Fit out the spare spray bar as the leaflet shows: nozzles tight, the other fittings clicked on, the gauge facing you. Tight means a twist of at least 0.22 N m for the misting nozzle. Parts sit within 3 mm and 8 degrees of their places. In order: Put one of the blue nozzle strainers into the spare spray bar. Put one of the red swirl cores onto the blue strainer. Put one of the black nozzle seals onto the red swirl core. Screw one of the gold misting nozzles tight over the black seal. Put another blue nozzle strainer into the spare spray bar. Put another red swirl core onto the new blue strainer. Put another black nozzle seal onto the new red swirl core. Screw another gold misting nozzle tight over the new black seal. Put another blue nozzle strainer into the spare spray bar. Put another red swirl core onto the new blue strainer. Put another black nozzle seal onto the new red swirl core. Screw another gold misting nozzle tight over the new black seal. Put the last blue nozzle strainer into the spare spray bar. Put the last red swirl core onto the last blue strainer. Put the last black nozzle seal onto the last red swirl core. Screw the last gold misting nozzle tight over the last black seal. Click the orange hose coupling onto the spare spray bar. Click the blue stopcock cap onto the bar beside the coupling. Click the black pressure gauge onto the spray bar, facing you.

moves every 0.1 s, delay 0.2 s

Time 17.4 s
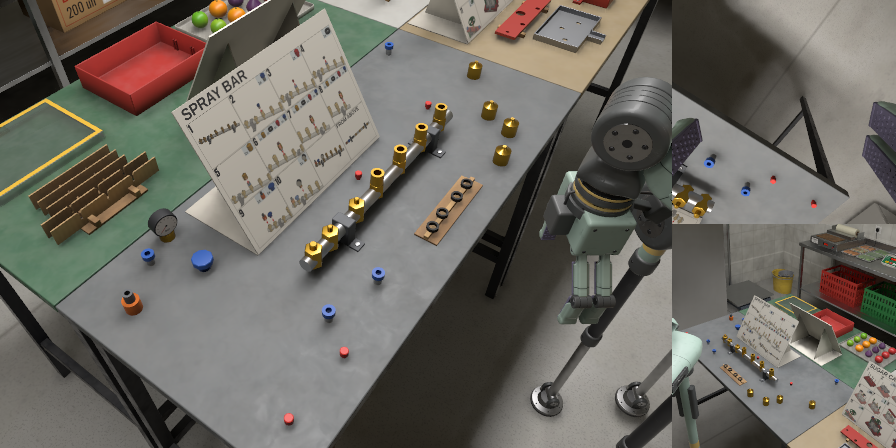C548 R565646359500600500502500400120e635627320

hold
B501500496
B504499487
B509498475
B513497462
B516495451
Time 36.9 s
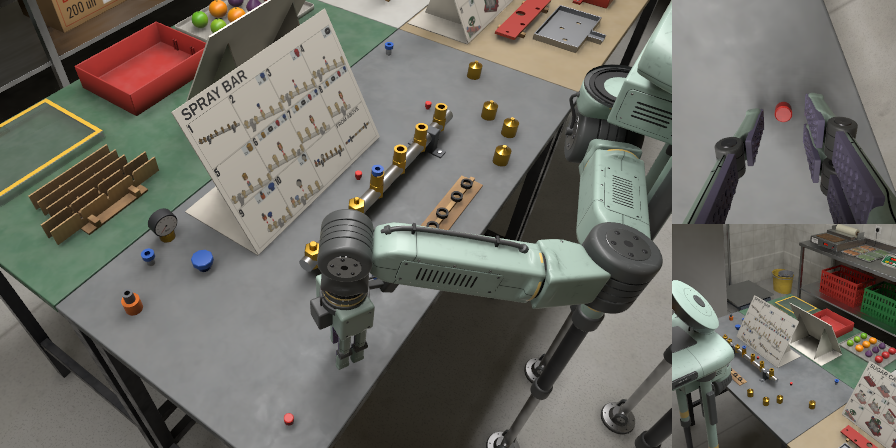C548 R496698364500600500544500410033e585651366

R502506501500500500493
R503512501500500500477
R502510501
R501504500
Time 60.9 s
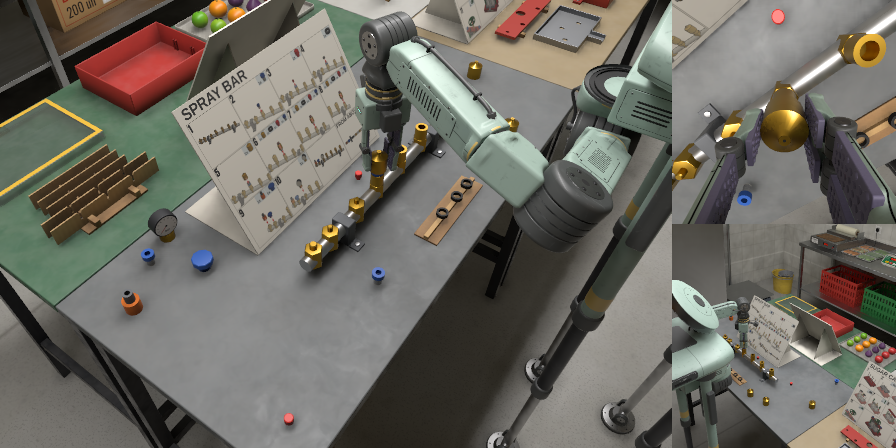C548 R514677449500600500595500530033e568635379

R500505500
R500506500
R500506500
R500505500
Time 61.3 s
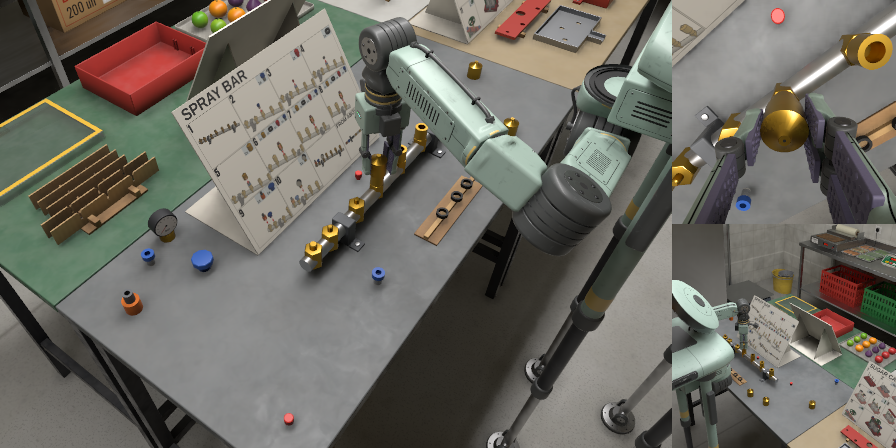C548 R514679449500600500595500530033e567637378

R500504500
hold
R500500500
hold
hold
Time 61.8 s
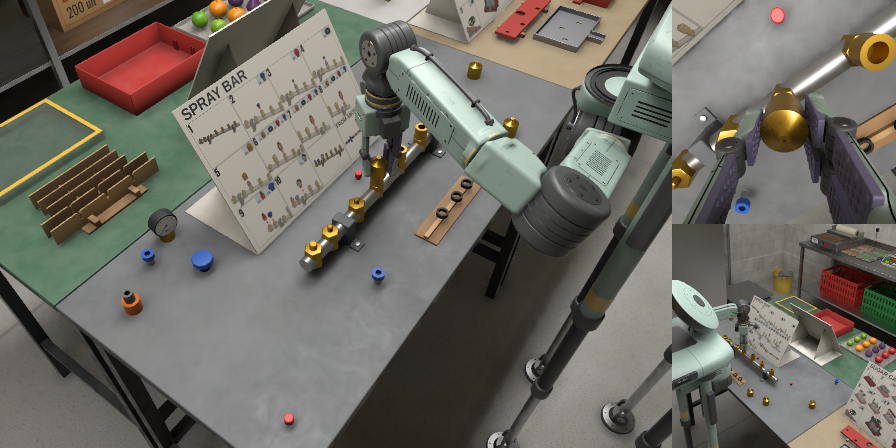C548 R514680449500600500595500530033e567637378

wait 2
R499500500500522500500e503492501
R499500501500544500500
R499500500500553500500e494512499
R499500500500554500500e498504500
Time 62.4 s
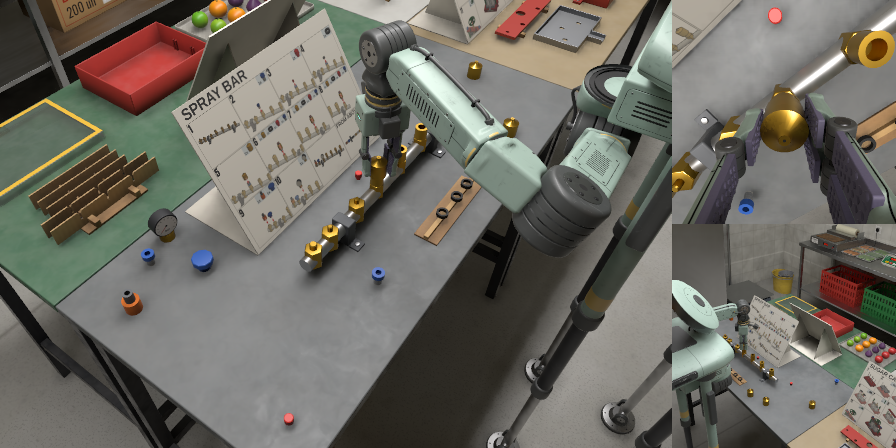C548 R514680449500600500600500510033e567636378

R499500500500554500500e499502500
R499500500500553500500e499502500
R500500500500553500500e499502500
R500500500500554500500e501498500
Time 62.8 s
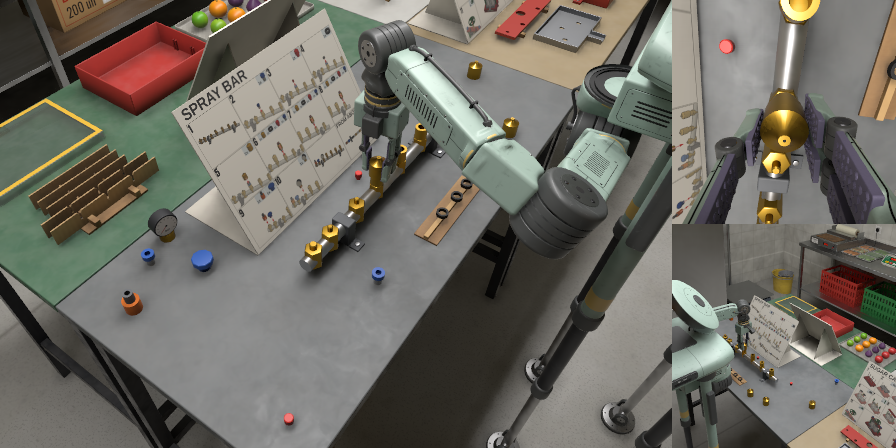C548 R513680449500600500577500436033e566639378

R500500500500554500500e500499500
R500500500500553500500e501497500
R499500500500555500500e500499500
R499500500500554500500e499504499
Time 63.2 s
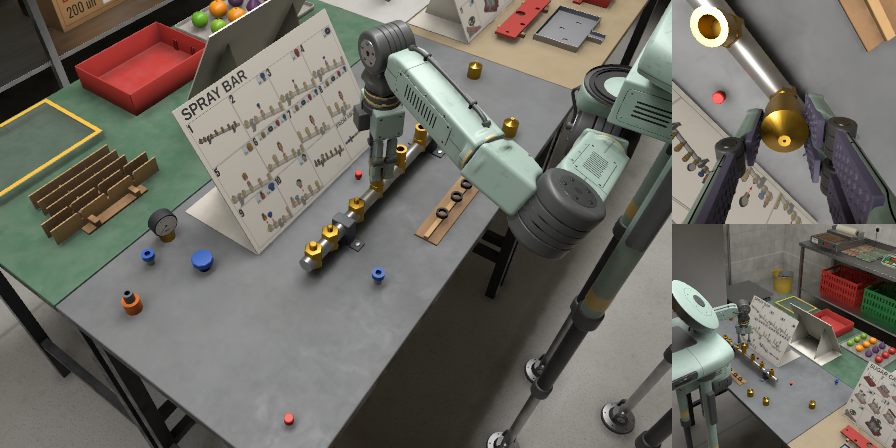C548 R513680449500600500509500400033e566638378

R500500500501554500500e501501499
R500500500501553500500e501501499
R500500500500554501500e502497500
R500500500500553501500e499504499
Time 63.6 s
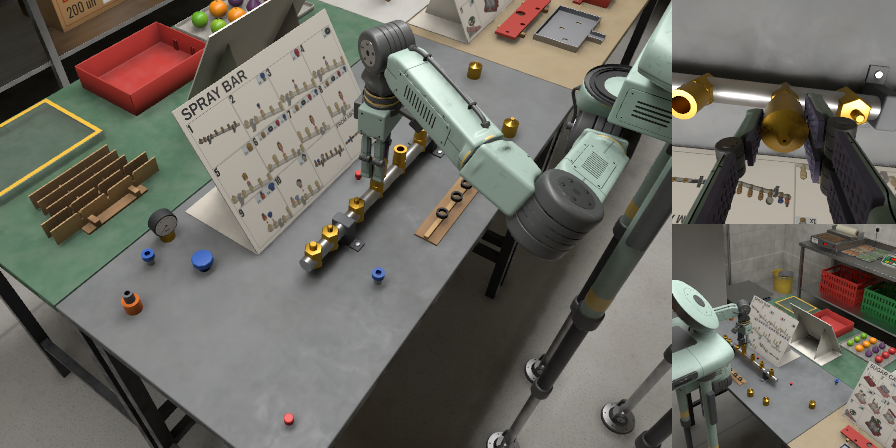C548 R514680449500600500434500425033e566638378

R500500500500554500500e501500499
R500500499500554500500e500502499
R500500499500554500500e502498499
R500500499500554500500e500502499
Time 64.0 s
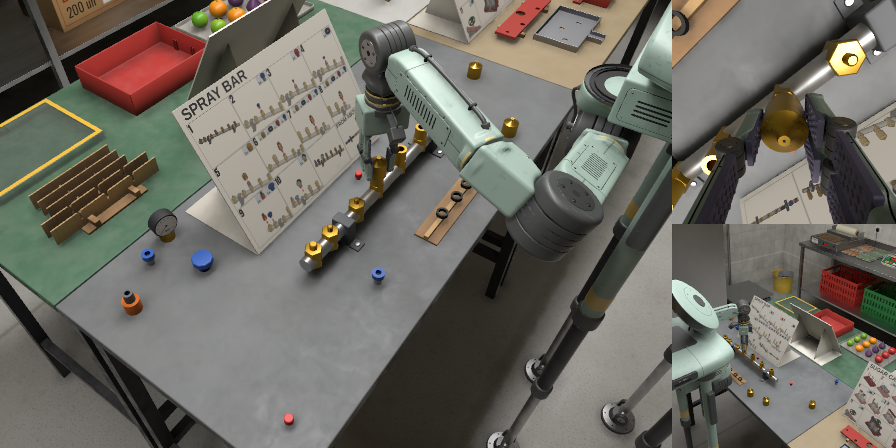C548 R514680449500600500400500492033e566639378

R500500499500553501500e503496500
R500500500500553501500e501501499
R499500500500554500500e499501500
R499500499500554500500e500501499
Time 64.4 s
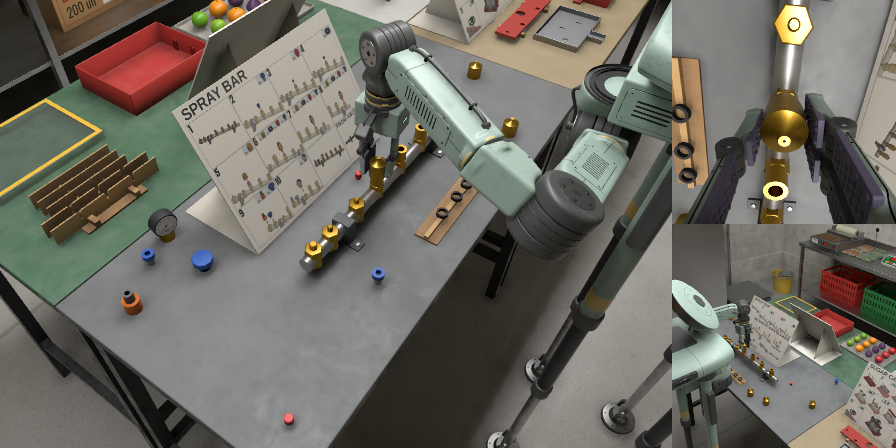C548 R514680449500600500425500566033e566638378

R499500499500553501500e502499499
R499500499500553501500e501501499
R499500499501553500500e498508499
R499500500501554500500
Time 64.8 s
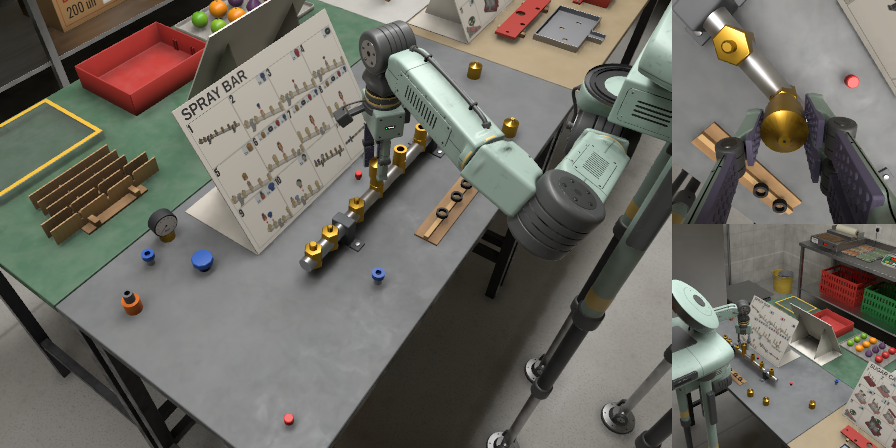C548 R514680449500600500494500600032e566639378

R499500500500553500500e491520500
R499501500500550501514e493517500
R499501500501531501511
R499501500500511500500
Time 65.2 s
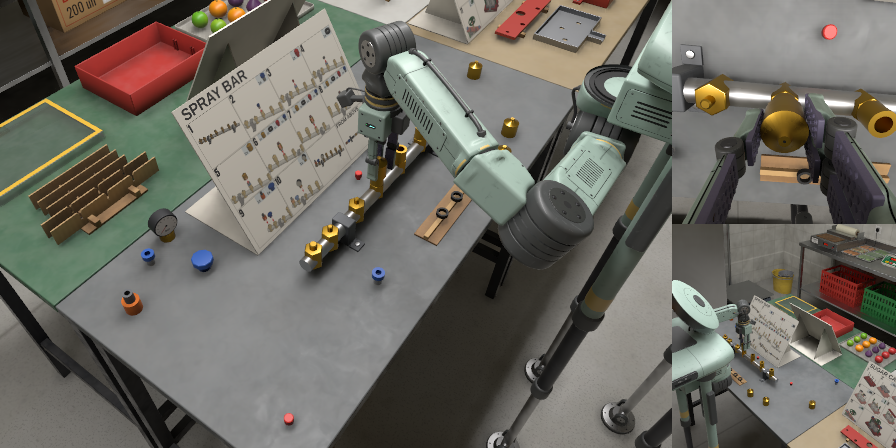C548 R514680449500600500567500575032e563646378

hold
R500500500500496500500e503493500
R501500500500477500500e513474498
R501499500500456500500e515468499
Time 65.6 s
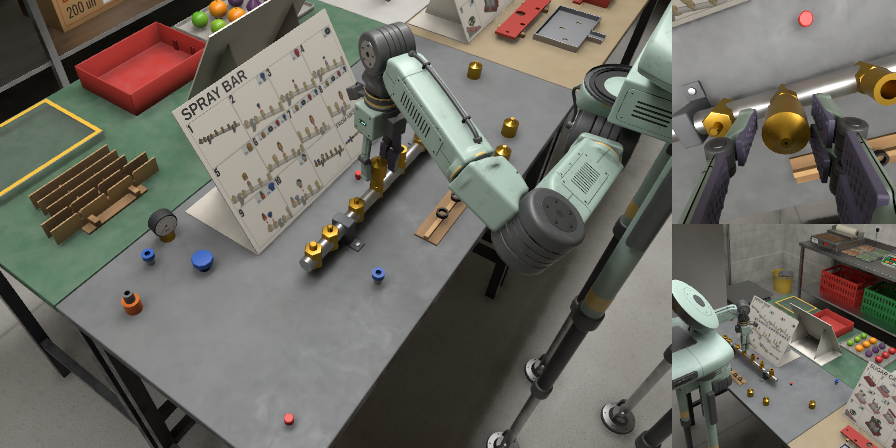C548 R513681449500600500579500561044e563646378

R500499500500446500500e513472501
R499500500501445500500
R500500500501445500500
R501500500500444500500
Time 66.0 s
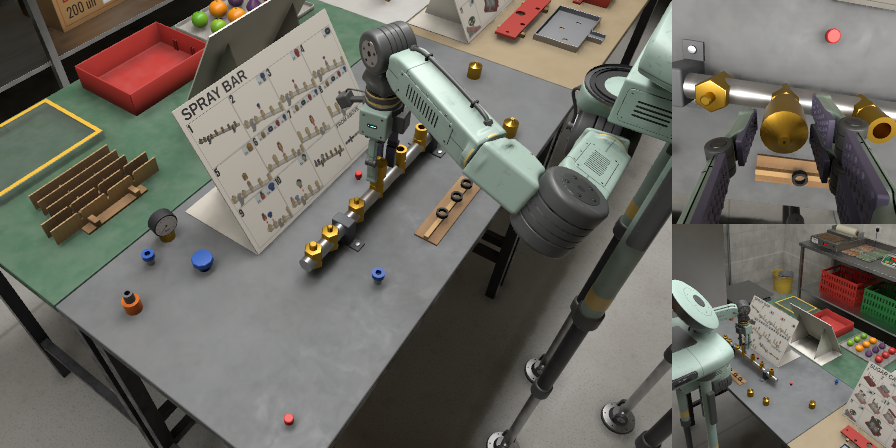C548 R514681449500600500527500596044e568634379

R501500500500444500500
R500500500500443500500e501498500
R500500500500443500500
R500500500500444500500e499502499
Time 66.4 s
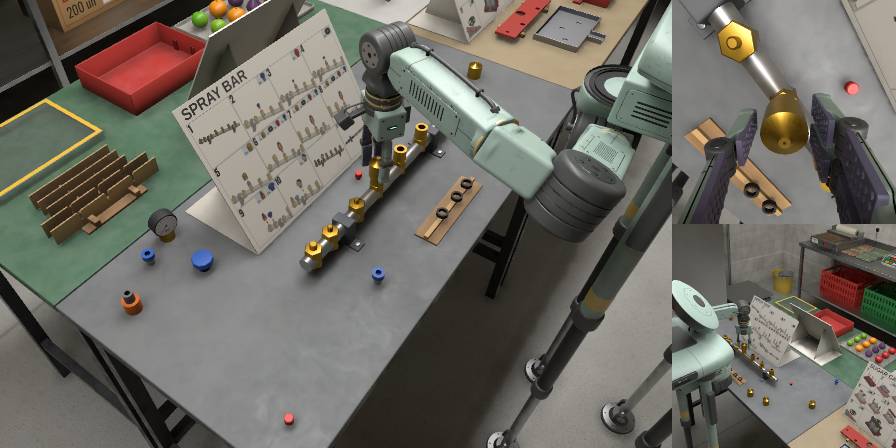C548 R514680449500600500448500585044e570630379

R500499500500445500500e499502499
R500500500501444500500e499504499
R499500500500444500500e501498501
R499500500500443499500e499499501
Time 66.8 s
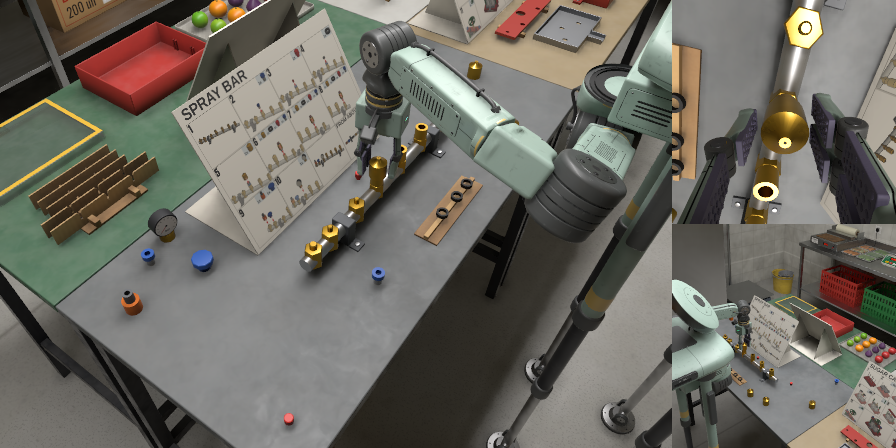C548 R514680449500600500402500520044e570630379

R499499500500444499500e500497501
R500500500500443500500e500500500
R500500500500444500500e499503499
R500500501500445500500e500500500
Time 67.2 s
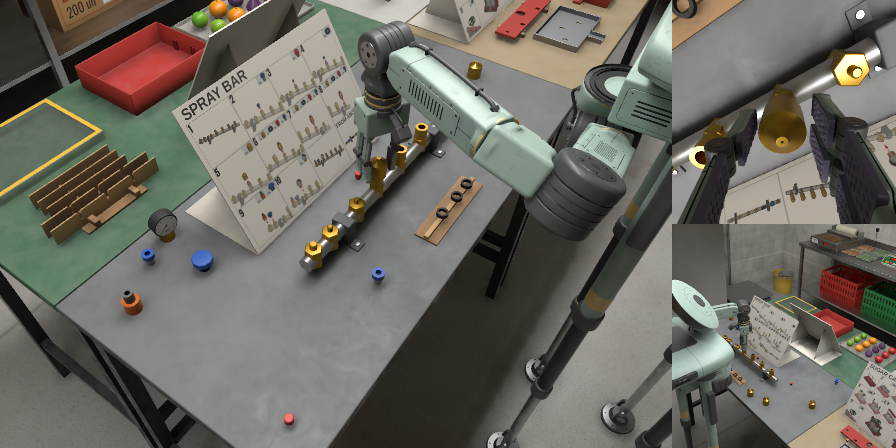C548 R513680449500600500420500440044e570630379

R500500500500444500500e500500500
R500500499500444500500e501499500
R500500500500444500500e499503499
R500500500500444500500
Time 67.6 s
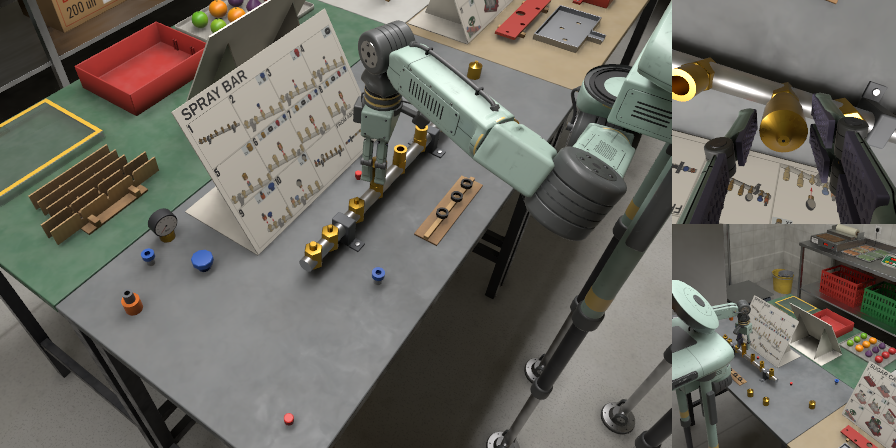C548 R513680449500600500489500401044e570630379

R500500501500444500500e500500500
R500500500500444500500e499501500
R500501500501445500500e499504499
R500500500500444500500e501498500
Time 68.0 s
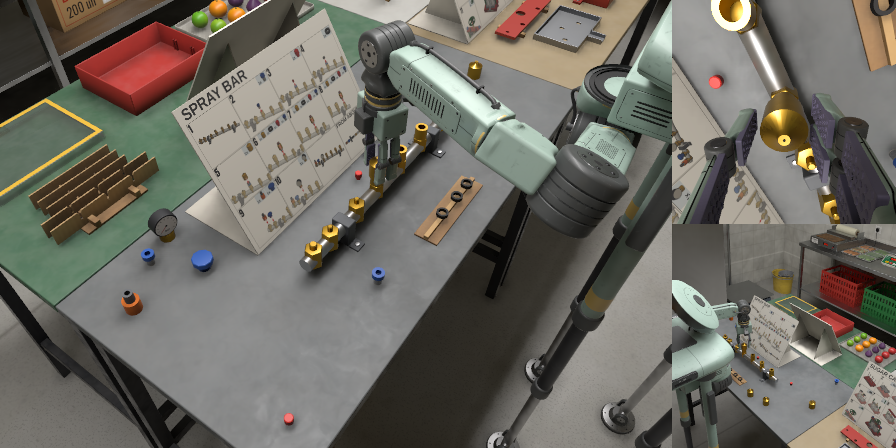C548 R514680449500600500567500425044e570630380

R500500500500444500500e500500500
R500500499500449500500
R500500499501467500500
R500500500500487500500
